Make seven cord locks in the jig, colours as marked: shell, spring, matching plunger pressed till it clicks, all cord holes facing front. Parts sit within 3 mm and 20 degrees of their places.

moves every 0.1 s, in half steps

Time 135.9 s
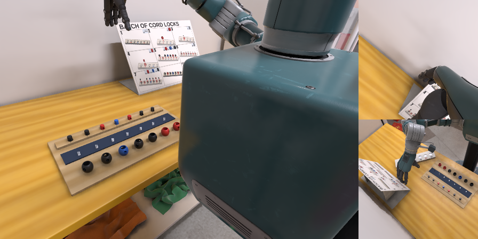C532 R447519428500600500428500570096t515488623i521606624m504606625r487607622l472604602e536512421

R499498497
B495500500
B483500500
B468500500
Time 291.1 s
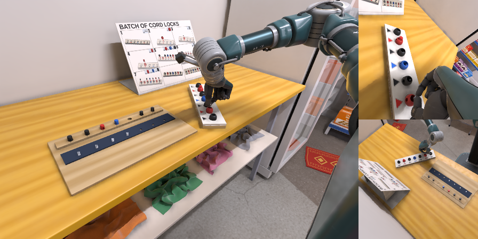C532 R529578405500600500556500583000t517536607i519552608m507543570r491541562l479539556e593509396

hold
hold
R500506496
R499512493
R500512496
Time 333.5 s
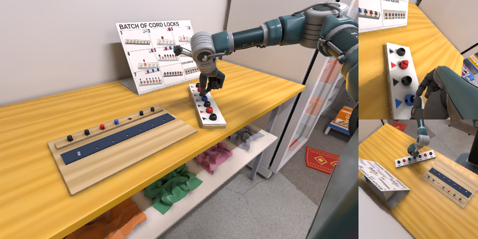C532 R527579428500600500556500583000t517536606i519552608m507544570r490540563l478539557e592510396

R499512497i500498499r500501499
R499508497
hold
R501500498
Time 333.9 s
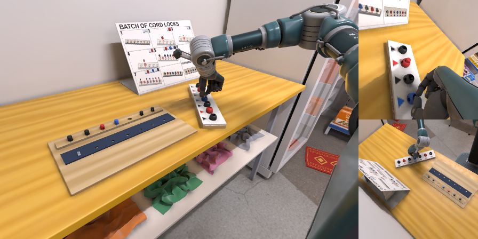C532 R527581428500600500556500583000t517536606i519552608m507544570r490541562l478539556e592511396

hold
hold
hold
R499498497
R497498497
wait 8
R501498498
hold
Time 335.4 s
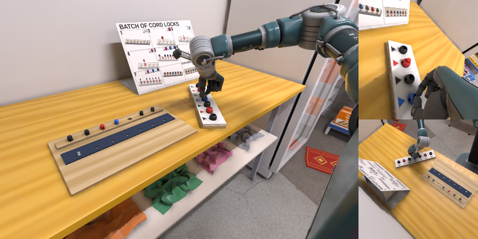C532 R526581428500600500556500583000t517536606i519552608m507544570r490541562l478539556e592511396

hold
R501498498
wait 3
Rt500501500i500499499
Rt500501500i500499500
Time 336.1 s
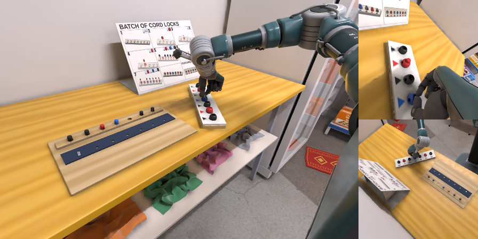C532 R527581428500600500556500583000t517536606i519552608m507544570r490541562l478539556e592511396

Rt500499500i500501500
Rt500498500i500502500
Rt500497500i500503500
Rt500494500i499509500m500500502r500500502l500500501
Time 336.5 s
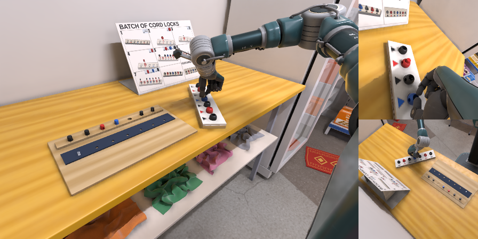C532 R527581428500600500556500583000t517534606i519554608m506544570r490541562l478539556e592511396

Rt500496500l500500502
Rt500499500m500500502r500499503
Rm500500502r500500502l501500502
Rm500500502r500500502
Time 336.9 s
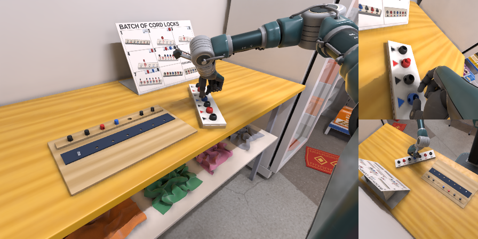C532 R527581428500600500556500583006t517532606i518562608m507543573r490541565l479539559e592511396

R499490497r500500501
R500474496
R488464484502496501500
R466462463502490501500
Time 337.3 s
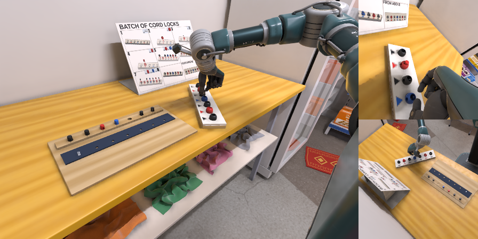C532 R525576426500600500554500584006t517532606i518562608m507543574r490541566l479539559e592509396

R445470446500482500500e464476497
R432482435500472500500
R429490434500464500500
R430496436500462500500
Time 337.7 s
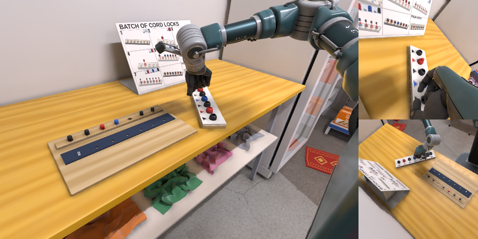C532 R510572413500600500534500594006t517532606i518562608m507543574r490541566l479539559e583505395

R429498438500462500500
R428500436500462500500
R428500436499462502500
R428502436499462502500e449492491
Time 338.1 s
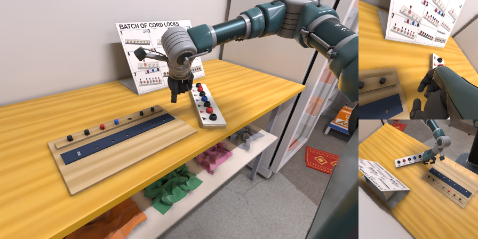C532 R494572399500600500506500600006t517532606i518562608m507543574r490541566l479539559e572504394

R430502436500462500500
R434498436500462500500
R434498436499462502500
R431498439499462502500
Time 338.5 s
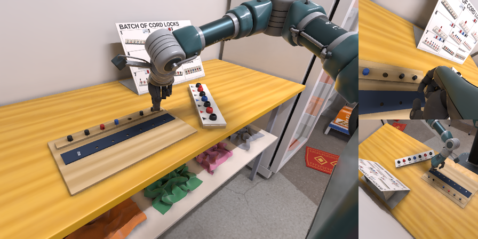C532 R479573386500600500477500597006t517532606i518562608m507543574r490541566l479539559e561502392

R426498439500462500500
R427498437500462500500
R430498436499464502500
R430498436499464502500
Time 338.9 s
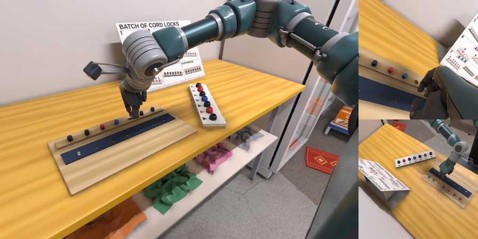C532 R463572372500600500451500587006t517532606i518562608m507543574r490541566l479539559e549503388

R430500436500462500500
R429498438500462500500e452502475
R431498439499462502500
R431500437501462503500
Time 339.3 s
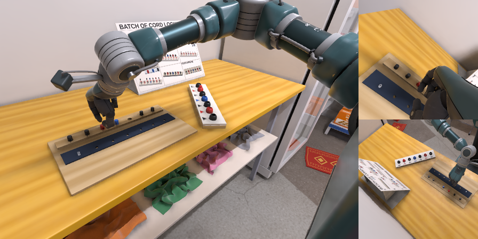C532 R447572359501600500428501569006t517532606i518562608m507543574r490541566l479539559e538504382

R435516439501466503500
R436534446499472502500
R451544461500480500500
R475542478
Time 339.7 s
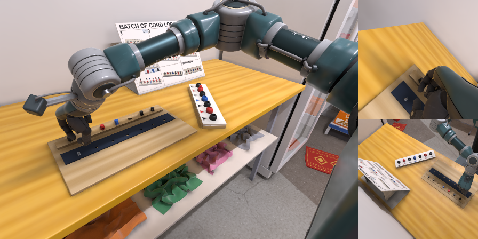C532 R435580349501600500416501554006t517532606i518562608m507543574r490541566l479539559e528509376

R492528492
R501512498499500502500
hold
R503500499
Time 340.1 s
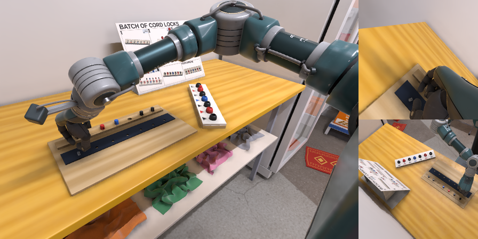C532 R435582349500600500416500554006t517532606i518562608m507543574r490541566l479539559e527512375

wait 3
R501500498
hold
R501500498
hold
R501500498
R501502498
R502510495
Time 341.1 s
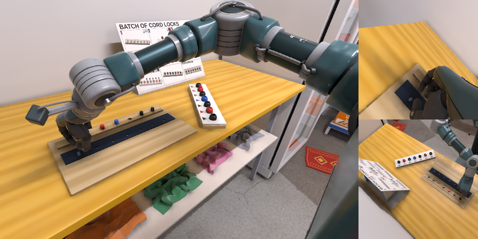C532 R435583349500600500416500554006t517532606i518562608m507543574r490541566l479539559e527512376

R501518492
R501520492
R500516496
R501508498
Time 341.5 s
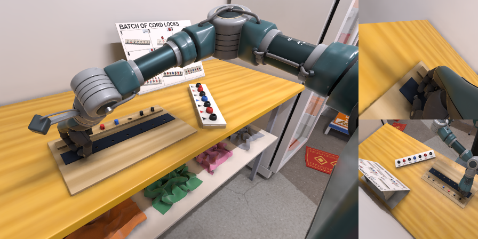C532 R435587348500600500416500554006t517532606i518562608m507543574r490541566l479539559e526514375

hold
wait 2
R500498496
hold
R500500496
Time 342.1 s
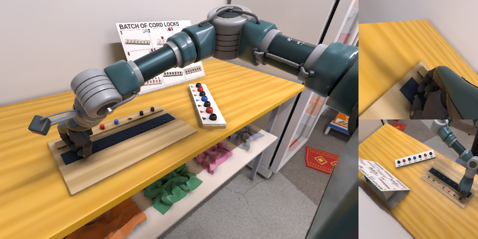C532 R435587348500600500416500554006t517532606i518562608m507543574r490541566l479539559e526514375

hold
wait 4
R500498500
hold
hold
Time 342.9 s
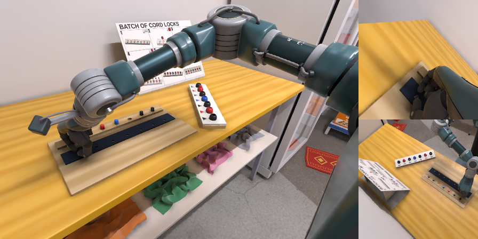C532 R435587348500600500416500554006t517532606i518562608m507543574r490541566l479539559e526514375

hold
Rt500505500i500495500
hold
Ri500495500
Ri501495500
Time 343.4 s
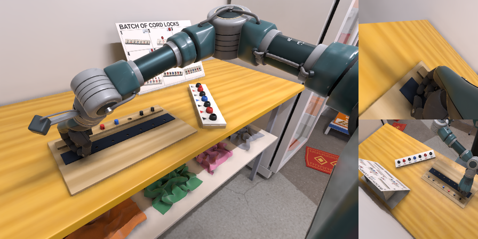C532 R435587348500600500416500554000t517536606i518557608m507543574r490541566l479539559e526514375

Ri501495500
Rt500501500i501495499
Rt500502500
Rt500500499i500499499
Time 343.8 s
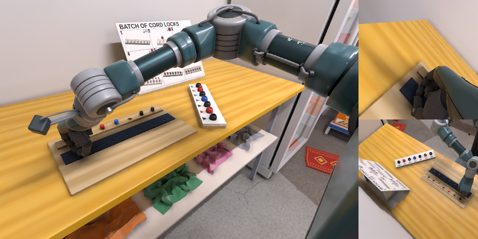C532 R435587348500600500416500554000t517537606i519553608m507543574r490541566l479539559e526514375

Rm500500498r500500498l500500498
Rm500500497
Rt501501500i500498500r500500497
Rl500501498
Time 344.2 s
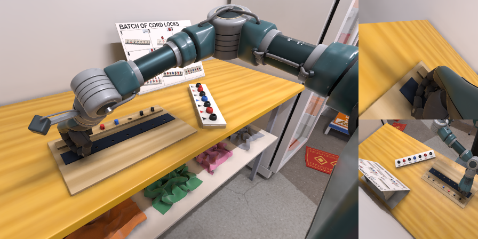C532 R435587348500600500416500554000t517536606i519553608m507544571r490541563l479539557e526514375

Rm500500499
R499492497t500502499
R499478497
R499472497t500503499
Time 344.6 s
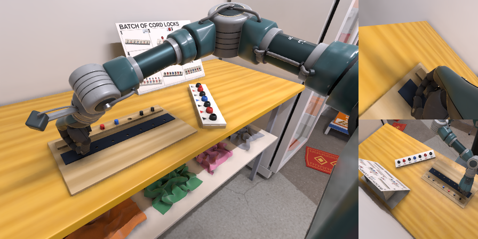C532 R435584348500600500416500554000t517536606i519552608m507544570r490541562l478540556e526513375

hold
hold
hold
hold
R503484499
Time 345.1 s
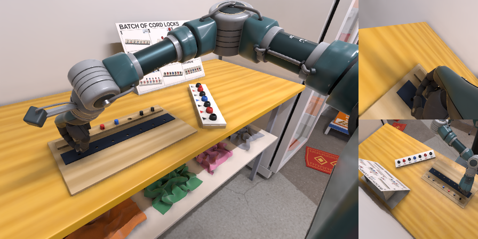C532 R435583348500600500416500554000t517537606i519553609m507544570r490541562l478540556e526512375

R509468504500504500500
R530454522500512500500
R551452538500522500500
R562462547500530500500
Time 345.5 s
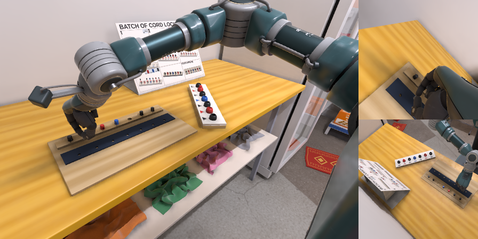C532 R441574353500600500421500562000t517537606i519553609m507544570r490541562l478540556e532506378

R566478549500536500500
R568490549501538498500
R569498547501538498500
R570500546501538498500
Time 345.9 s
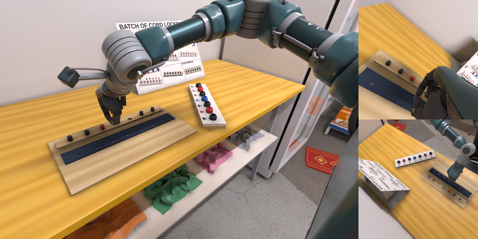C532 R456571364499600500441500581000t517537606i519553609m507544570r490541562l478540556e542503384

R570500546501538498500e540490518
R570500546501538498500e543488517
R571500546500538500500
R571498548500540500500
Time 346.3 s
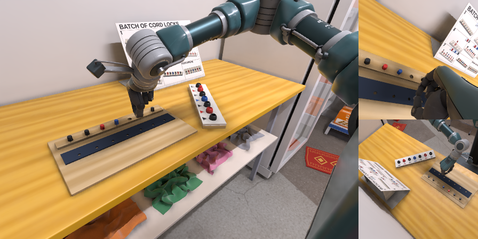C532 R471571374499600500466500594000t517537606i519553609m507544570r490541562l478540556e552501388

R566496549501538498500
R565496546501538498500
R565498546501538498500
R568502549499538497500
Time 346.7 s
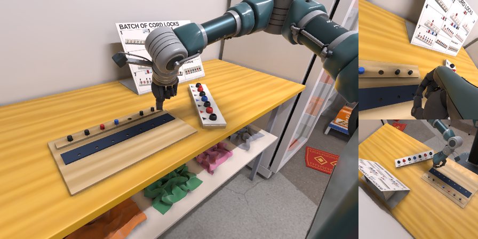C532 R486571385499600500495500600000t517537606i519553609m507544570r490541562l478540556e562501391

R571504553501538498500
R573502552500538500500
R572500549500538500500e553502508
R569498548501538498500
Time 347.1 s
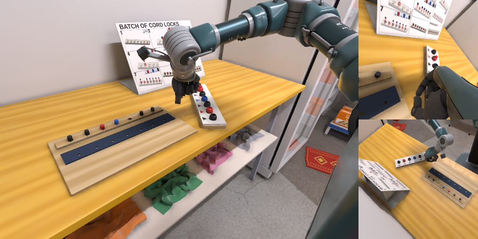C532 R502572397499600500524501597000t517537606i519553609m507544570r490541562l478540556e574502394

R566498549501538498500
R565500550501538498500
R568500554500536500500
R573508554500530500500
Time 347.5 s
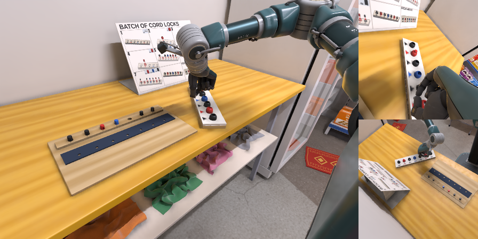C532 R517572409499600500550501587000t517537606i519553609m507544570r490541562l478540556e584505395

R572520549501524498500t500502499i501497498
R550528531501514498500
R523528512
R506518501
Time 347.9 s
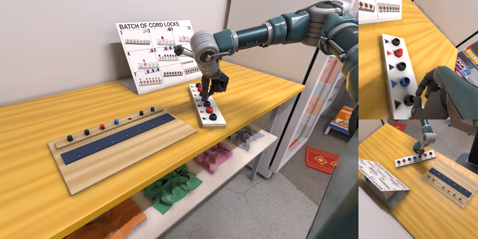C532 R528577417500600499560501580000t517537606i519552608m507544570r490541562l478540556e593509396

hold
hold
hold
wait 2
R499496497
